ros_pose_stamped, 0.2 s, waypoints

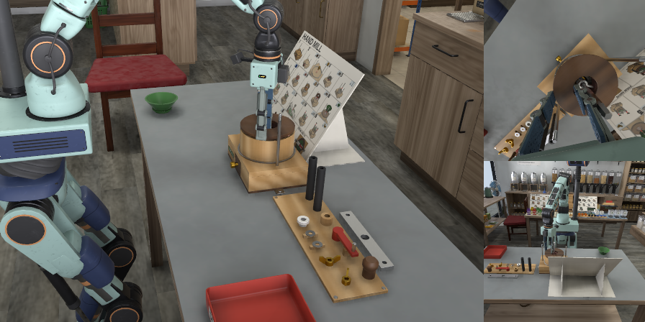R 522 -109 951, 0 1 -100, 49 87 1, 46. Base. Camera 146 -1240 1521, 24 84 -49, 97 -26 2
pose: {position: {x: 0.5217, y: -0.1095, z: 0.9511}, orientation: {x: 0.256, y: 0.967, z: 0.004, w: 0.001}}
gripper: {position: 0.0463}
base: {forward: 0.0000, left: 0.0000, turn_left: 0.000}

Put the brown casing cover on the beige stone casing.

pose: {position: {x: 0.5218, y: -0.1095, z: 0.9481}, orientation: {x: 0.256, y: 0.967, z: 0.004, w: 0.001}}
gripper: {position: 0.0365}
base: {forward: -0.0001, left: 0.0001, turn_left: 0.000}
